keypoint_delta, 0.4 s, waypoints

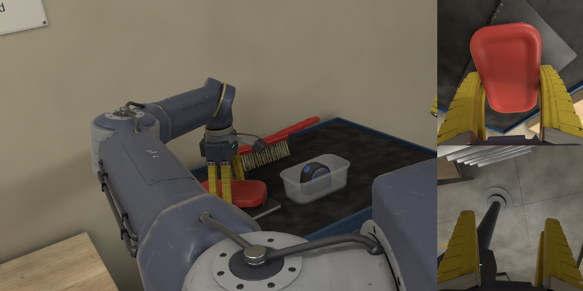R 359 286 658, 0 100 0, 99 0 16, 110. L -54 556 991, 0 100 0, -28 0 -96, 94. Camera 1541, -6 39 92, 99 14 0

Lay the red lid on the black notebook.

R500500500 L500500500496500487504500513
